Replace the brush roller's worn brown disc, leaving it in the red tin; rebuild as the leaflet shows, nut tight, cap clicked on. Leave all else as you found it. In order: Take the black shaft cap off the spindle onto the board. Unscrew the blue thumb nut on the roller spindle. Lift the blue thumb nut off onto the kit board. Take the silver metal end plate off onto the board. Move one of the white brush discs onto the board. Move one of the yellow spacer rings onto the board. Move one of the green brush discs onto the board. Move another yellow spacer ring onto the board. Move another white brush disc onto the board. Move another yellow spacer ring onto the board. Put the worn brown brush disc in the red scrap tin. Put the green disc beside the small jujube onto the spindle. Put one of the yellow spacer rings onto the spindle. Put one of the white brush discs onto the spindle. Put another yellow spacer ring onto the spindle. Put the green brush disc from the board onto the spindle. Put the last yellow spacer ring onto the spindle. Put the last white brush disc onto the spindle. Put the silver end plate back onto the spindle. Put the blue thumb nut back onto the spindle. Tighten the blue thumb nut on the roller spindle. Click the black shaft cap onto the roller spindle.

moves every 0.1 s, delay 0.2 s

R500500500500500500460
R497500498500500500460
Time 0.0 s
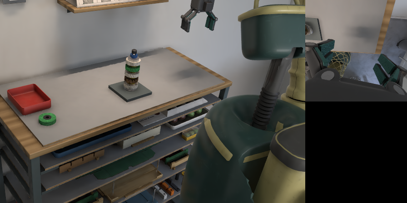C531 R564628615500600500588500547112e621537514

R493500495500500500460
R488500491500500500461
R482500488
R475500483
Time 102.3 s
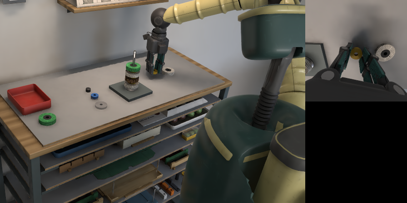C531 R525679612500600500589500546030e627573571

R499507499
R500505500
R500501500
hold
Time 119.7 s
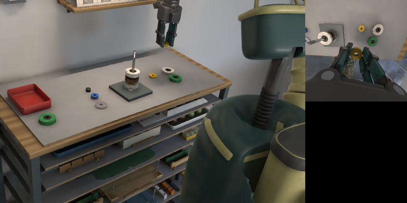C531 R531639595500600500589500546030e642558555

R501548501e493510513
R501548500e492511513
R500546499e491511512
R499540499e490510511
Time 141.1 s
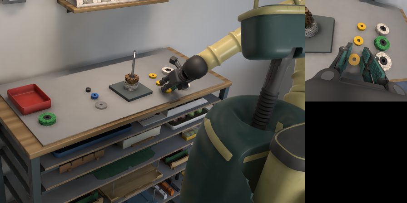C531 R540680582468571563589500546031e656573569

hold
hold
hold
hold
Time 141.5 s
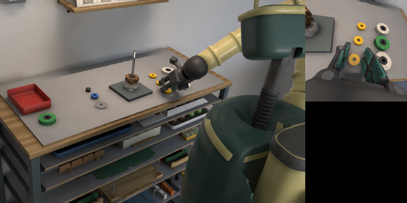C531 R540681582468571563589500546050e656573569

hold
R500494499
R500487498
R500479496
R500474494500500500530
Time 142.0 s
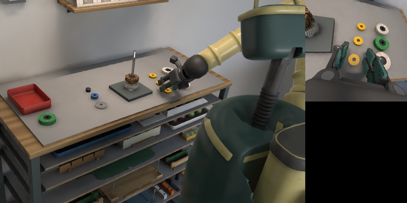C531 R540678582468571563589500546050e657572568

R496472492
R490474489
R478477485e482485488
R467479480e469484489
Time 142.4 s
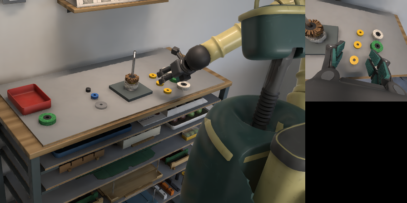C531 R538667578467571563589500546080e659566561

R462480477e463483487
R462480476e463484485
R464481476e465486485
R465484478e466489486
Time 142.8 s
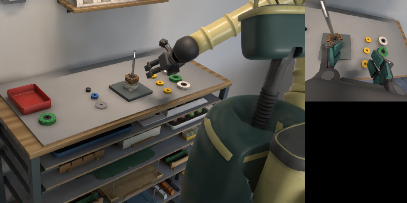C531 R525659571468571563589500546080e648560558

R470491486e471494492
R477499495
R483506504
R487511509
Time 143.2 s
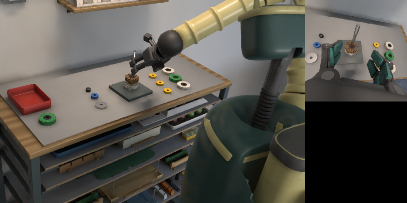C531 R510653564468571563589499546080e633556552

R489515513
R491517515
R492517515e490511512
R492516513e490511512
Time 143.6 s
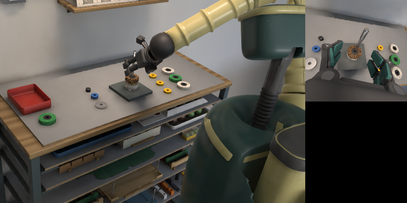C531 R505659568468571563589500546080e626557554

R493513511e492509509
R495511509
R496509508
R497507507
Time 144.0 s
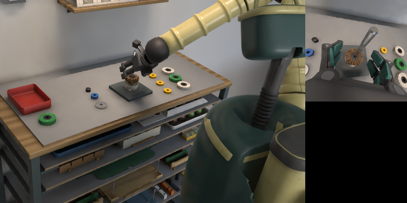C531 R502666574468571563589500546080e621562560

R499505503
R500501500
hold
hold
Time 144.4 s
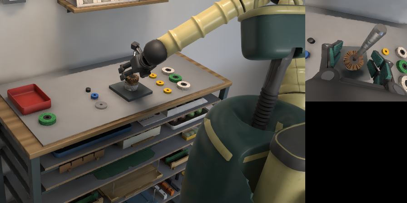C531 R501668576468571563589500546080e620564561

R500500500500500500468
hold
hold
hold
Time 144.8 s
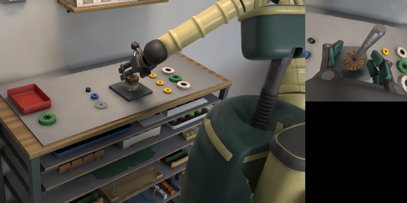C531 R501668576468571563589500546071e620563561

R500500500
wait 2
R500495500500500500490
R500491500
R500487500
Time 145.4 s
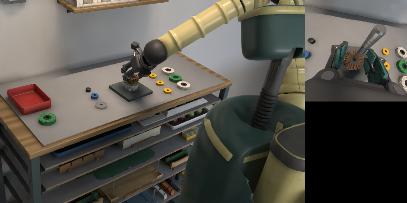C531 R501668576467571563589500546055e620564561

R499485500
R499482500e508496497
R500479501e510495497
R500477501e510494495
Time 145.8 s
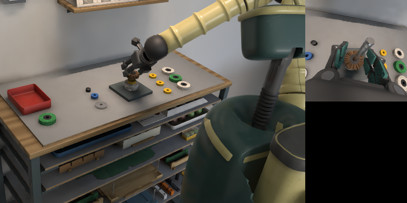C531 R501662576467571563589500546055e623561559

R499475501e509494494
R498475501e509494493
R499475501e510494494
R499474501e509494494
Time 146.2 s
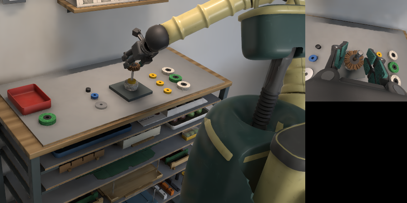C531 R501653576468571563589500546055e626559557

R499475500e508495494
R499476501e508495494
R500476501e508496495
R499475500e508496494
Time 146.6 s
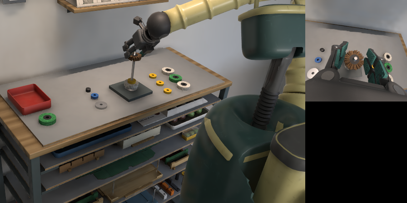C531 R501642576468571562589500546055e630557554

R497476498e504495494
R487481493501499500500e493495494
R476489487501498500500e480496493
R464496481500497500500e468498492
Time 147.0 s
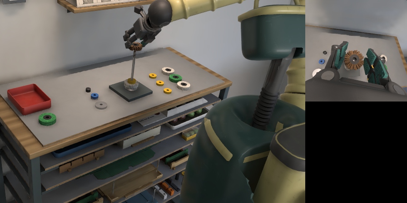C531 R500632576467571563589500546055e633555552

R457498477500497500500e461499491
R456500476500496500500e458500490
R455501476500496500500e459502491
R456502477500496501500e460504491
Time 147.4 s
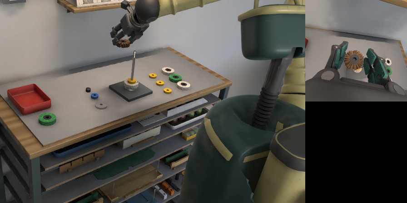C531 R484628568465571562587499550055e616554548

R456503478500496501500e460505490
R456502477500496501500e460506489
R456502477500496501500e461508489
R456502477501496500500e461509488
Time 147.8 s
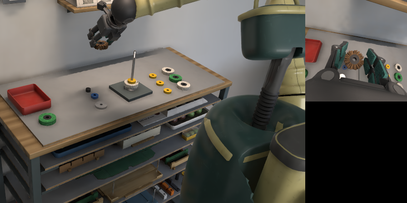C531 R464629559462571559584500554055e598556544

R456503477501496500500e461510487
R456502477500496501500e462511486
R456501477500497501500e463513486
R456501477500496501500e463514485
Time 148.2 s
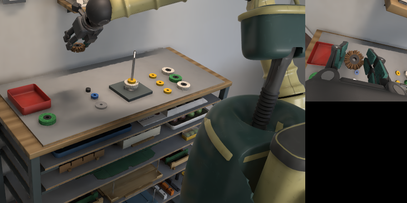C531 R444631549459571557581499559055e580560539

R457502477500496501500e465514484
R460504478500496501500e466516485
R463507480501496501500e468517486
R467514484501497501500e471520493
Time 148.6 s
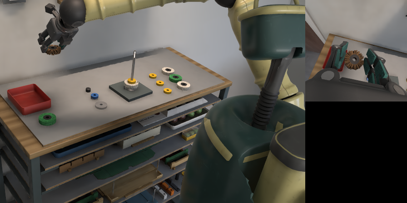C531 R427631541457571555578500562055e568565534

R473522487500497501500e473527505
R480530491e477529512
R487537494e480531516
R493542496e484526513
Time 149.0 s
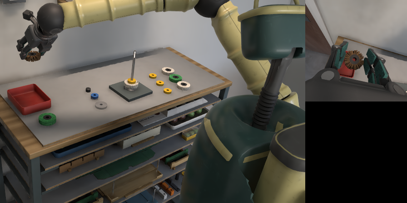C531 R412639534454571553575499566055e552578533

R498546499e488520508
R501541501e492514505
R502534501e493511503
R501524501e495508502
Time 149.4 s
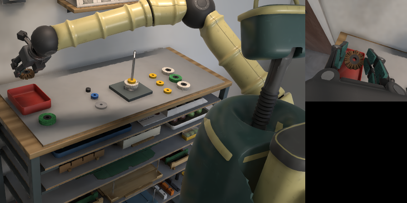C531 R409657533453571553575500566055e547587538

R500516500e496506501
R500507500
hold
hold
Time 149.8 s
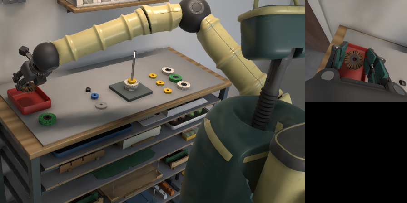C531 R409666533453571553575500566055e545590538

hold
hold
R500504501
R501509501
R501515501
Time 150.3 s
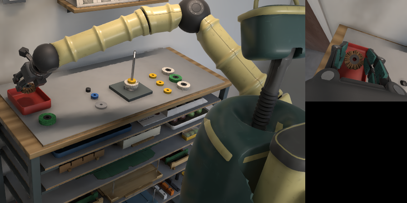C531 R409667533453571553575500566055e545590538

R501517501
R500516501e495508503
R500514501
R500512501
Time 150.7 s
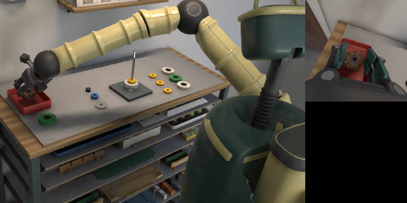C531 R409673534453571553575500566055e544591538

R500509500
R500506499
R500505500
R500503500
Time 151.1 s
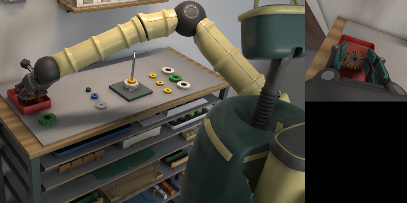C531 R409678534453571553575500566055e543594539

hold
R500500499
hold
R500500500500500500514
R500500500500500500511
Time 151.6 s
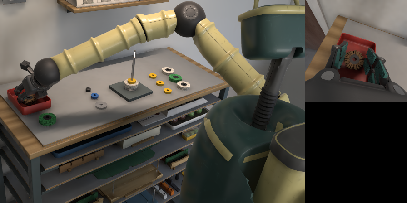C531 R409679534453571553575500566055e542594539

hold
hold
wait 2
R500494500
R500488500
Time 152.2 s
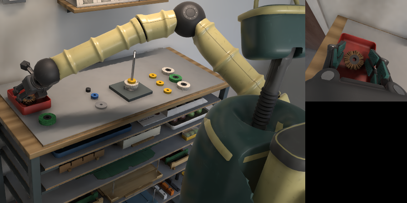C531 R409679534453571553575500566066e542594539

R500480501e505494501
R501475501e506493502
R501473500e507491500
R502474498e506490498
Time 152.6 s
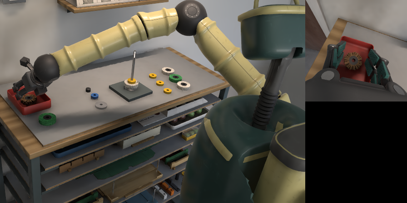C531 R409673534453571553575500566066e544592539

R505479494e507489498
R511485489500500500516e508487498
R522492480e511484497
R531496471e514480495
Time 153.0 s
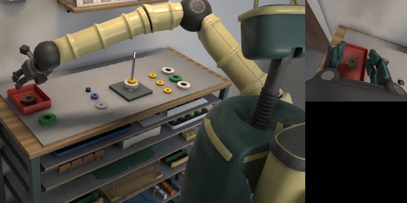C531 R410664533453571553575500566066e547588538

R534498467e514480493
R534500466e513481492
R534501465e511483491
R534501466e511483491
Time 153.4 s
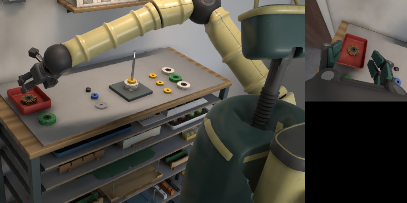C531 R422661521453570553575500566082e552580536

R528504472e507488492
R520508481e502494494
R512515489e498500496
R506519494e494504498
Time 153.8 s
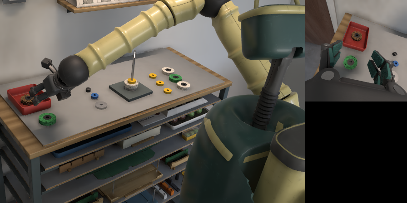C531 R436663506453570553575500566082e557572532

R502519497e493506499
R500515500e494505499
R500508500e496504500
hold
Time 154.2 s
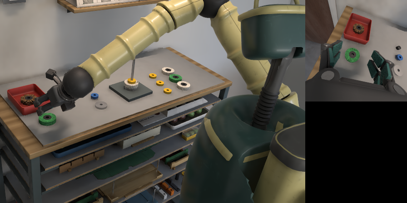C531 R438669504453571553575500566082e555574531

hold
hold
R497505502e496507505
R494510503e492515511
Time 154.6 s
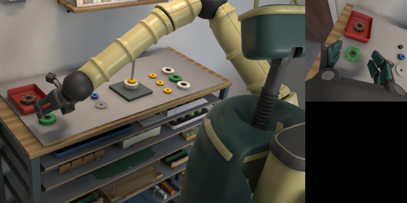C531 R438671504453571553575500566082e554575531

R492514505e489522515
R491513505e490519511
R492512505e492512505
R494509505e494507501
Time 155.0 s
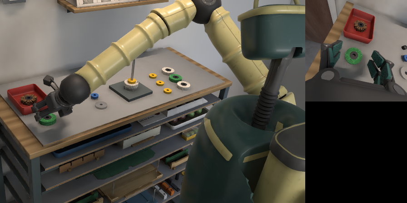C531 R435676505454571553575500566082e551580535

R496508505e496505501
R497507505e497505501
R498504503
hold
